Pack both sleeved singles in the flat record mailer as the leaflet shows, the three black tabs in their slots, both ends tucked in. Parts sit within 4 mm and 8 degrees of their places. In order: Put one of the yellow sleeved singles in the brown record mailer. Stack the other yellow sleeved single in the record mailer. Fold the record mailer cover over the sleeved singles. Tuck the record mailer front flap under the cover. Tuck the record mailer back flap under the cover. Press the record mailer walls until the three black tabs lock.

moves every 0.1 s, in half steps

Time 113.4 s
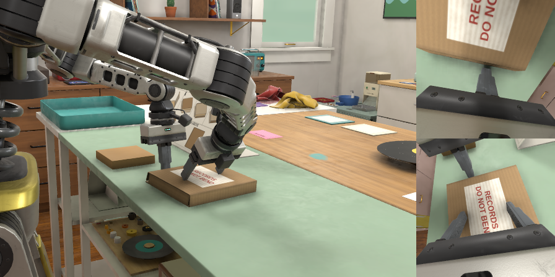C513 R500591537464575555583500555090e508522442 L477598559507599491418501443000e406528587

R495528498 L509506495
R495526498 L508506494
R493524499 L504506495
R492524502 L504504495
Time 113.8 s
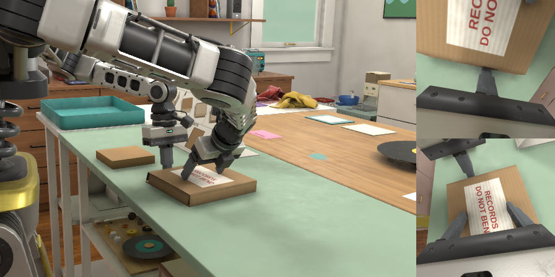C513 R500591537464576555583500555090e508521442 L478599558507599491418501443000e407529586

R490522503 L505504493
L507502492
R489520506 L510502488
hold
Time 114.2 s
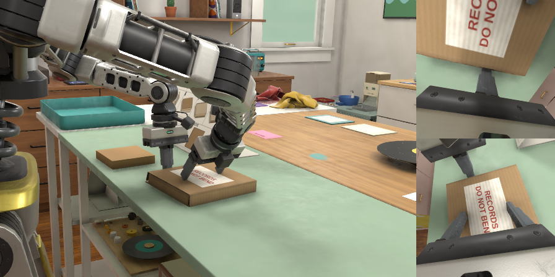C513 R500591537464576554583500555090e508521442 L478599558506599492418500443000e408529586

L511500486
R488520504
hold
hold
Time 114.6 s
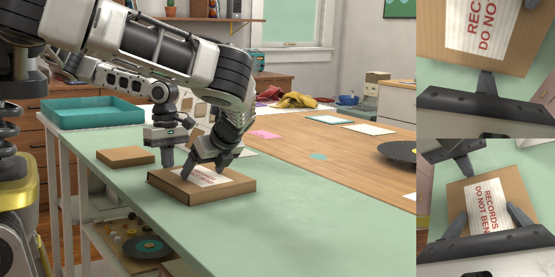C513 R500591537464576554583500555090e508521442 L478599557506600492418500443000e409530586

hold
hold
R490522503 L510500488
L509498486e507498501
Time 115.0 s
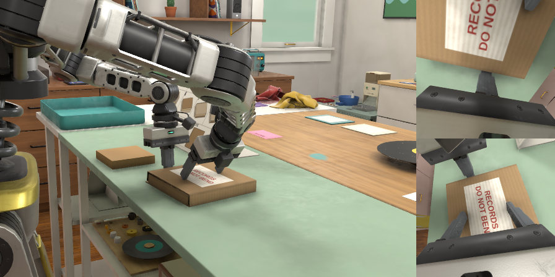C513 R500591537464576554583500555090e508521442 L479599557506600492418500443000e409530586

L511498486
R490524503
L508500489
R491522505
hold
R493524504 L509502491
hold
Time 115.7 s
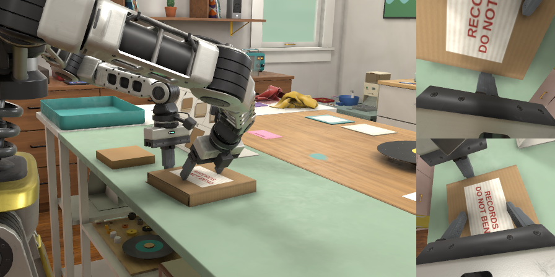C513 R499591537464576554583500555090e508521442 L479599556506600492418501442000e410530586

hold
hold
R497502499 L497492504497502499500
R502482495500500500500 L486482516500500500522
R509456486 L474462529
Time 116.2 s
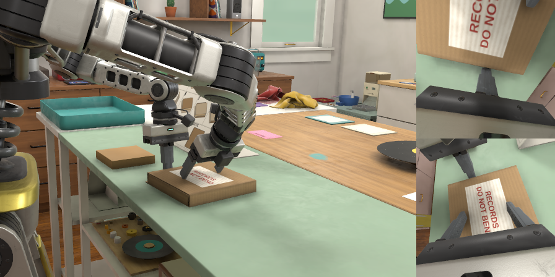C513 R500589537464576554583500555090e509520442 L477597558506600493418500443012e408528587

R518436477 L472444528500500500540
R521432471 L474436525500500500520
R523436470 L475440522500500500509
R519450476501500502500 L481454516
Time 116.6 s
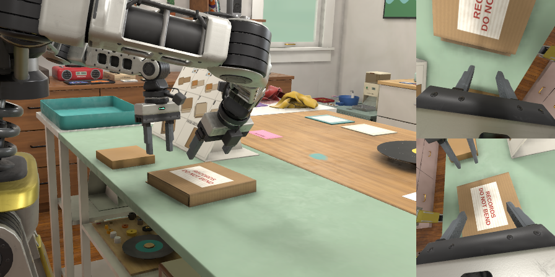C513 R504575531465576554584500555090e514511434 L472584564506600493418501443049e401519590

R514468484 L487470509
R506486490 L493486504
hold
hold
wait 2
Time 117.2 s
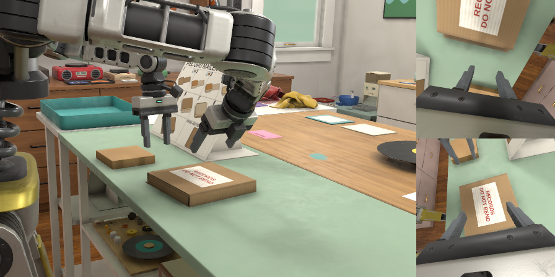C513 R505572529464576555584500555090e515508431 L470581564506600493418501443049e399516591

hold
R501502502 L499500498
hold
R500502500 L497500499
hold
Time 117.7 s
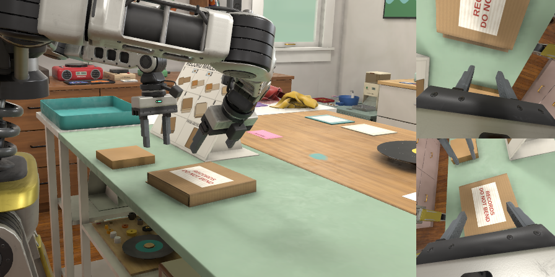C513 R505572529464576555584500555090e515509431 L470581564506600493418501443049e399516591

L500500500
hold
hold
hold
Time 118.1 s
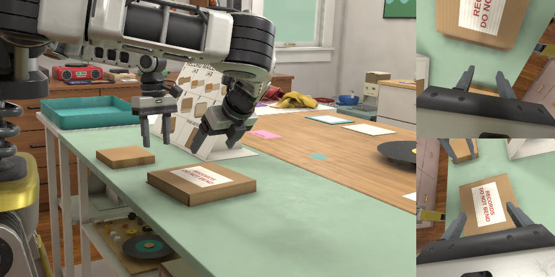C513 R505572529464576555584500555090e515509431 L470581564506600493418501443049e399516591

hold
hold
hold
hold
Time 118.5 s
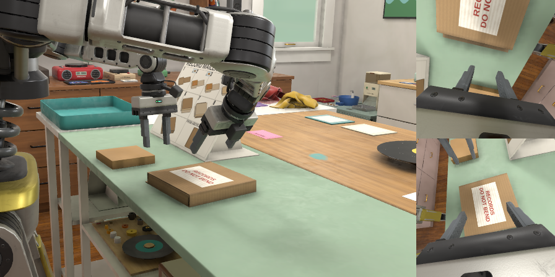C513 R505572529464576555584500555090e515509431 L470581564506600493418501443049e399516591

done
